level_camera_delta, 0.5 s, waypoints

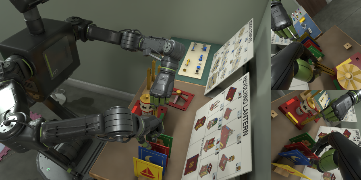R 33 589 427, 29 95 -12, 38 0 92, 14, tips 14 32 124, 23 62 125, 6 61 125, -10 40 66, -21 39 59. L 66 606 610, -4 100 -5, 43 6 90, 3, tips 15 -33 124, 16 -58 126, 7 -45 63, -10 -43 56, -22 -41 51. Base. Camera 1540, -2 65 76, 100 2 0

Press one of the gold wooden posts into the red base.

R500500500500500500501t500500500i500500500m500500500r500500500l500500500 L500503499500500500497t501490497i502511496m500500501r500501500l501501500 B500500500
